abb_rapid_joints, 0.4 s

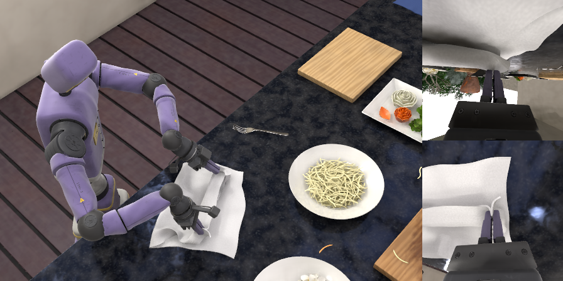R joints 50 68 -48 102 -119 77 41, 404 -313 60, 37 -8 -93, -21 -98 0, 2. L joints 79 3 -95 83 31 -70 -100, 456 -94 62, 70 -15 -69, 21 98 0, 2. Torso joints 418. Camera 503 -1168 1440, -3 66 -75, 100 -3 -6
T_ROB_R: MoveAbsJ [50.2,67.7,-47.8,101.5,-118.9,77.1,41.0], vmax, fine, tool0;
T_ROB_R: g_MoveTo 2.2;
T_ROB_L: MoveAbsJ [79.3,2.8,-94.5,82.6,30.9,-70.0,-100.1], vmax, fine, tool0;
T_ROB_L: g_MoveTo 1.9;
Set_torso [418.4];

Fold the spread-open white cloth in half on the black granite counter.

T_ROB_R: MoveAbsJ [48.7,67.7,-44.0,102.7,-119.0,79.3,40.6], vmax, fine, tool0;
T_ROB_R: g_MoveTo 0.0;
T_ROB_L: MoveAbsJ [79.2,3.2,-92.1,84.1,30.6,-72.2,-101.5], vmax, fine, tool0;
T_ROB_L: g_MoveTo 4.2;
Set_torso [402.4];
